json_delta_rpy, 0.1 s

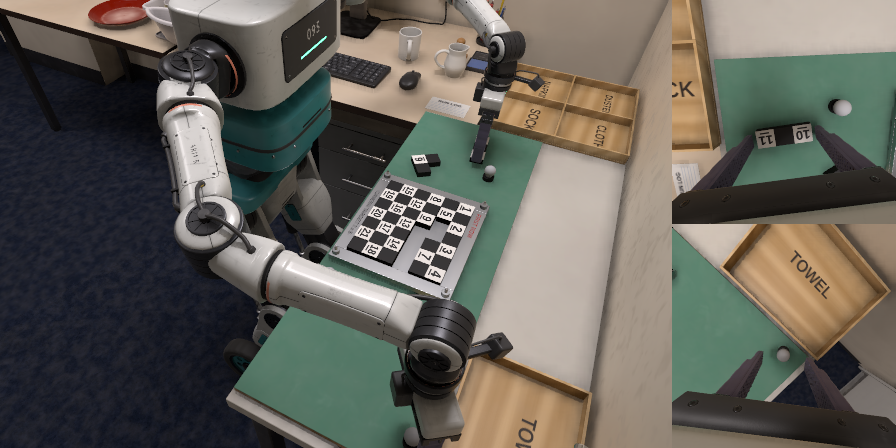R 562 -467 75, 0 0 -100, 57 -82 0, 76. L 458 306 39, -1 0 -100, 10 -100 0, 112. Base. Camera 586 -760 788, -32 62 -72, 89 45 -1

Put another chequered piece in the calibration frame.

{"left": {"position": {"x": -0.5, "y": -1.0, "z": -1.4}}}
